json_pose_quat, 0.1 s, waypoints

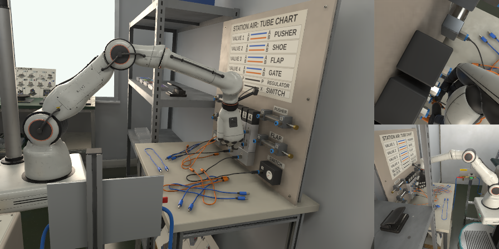R 777 -94 980, 32 73 -60, -6 -62 -79, 0, tips 24 54 154, 26 78 157, 9 64 89, -14 62 79, -31 59 72. Base. Camera 74 -988 1311, 46 85 -24, 88 -46 8
{"arm": {"position": [0.777, -0.094, 0.980], "rotation": [0.427, -0.889, 0.101, -0.134], "gripper": 0.000, "thumb": [0.024, 0.054, 0.154], "index": [0.026, 0.078, 0.157], "middle": [0.009, 0.064, 0.089], "ring": [-0.014, 0.062, 0.079], "little": [-0.031, 0.059, 0.072]}, "base": [0.000, 0.000, 0.000]}

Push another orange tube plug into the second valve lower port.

{"arm": {"position": [0.784, -0.093, 0.982], "rotation": [0.426, -0.889, 0.103, -0.135], "thumb": [0.029, 0.072, 0.144], "index": [0.030, 0.061, 0.146], "ring": [-0.014, 0.061, 0.078], "little": [-0.030, 0.059, 0.072]}}
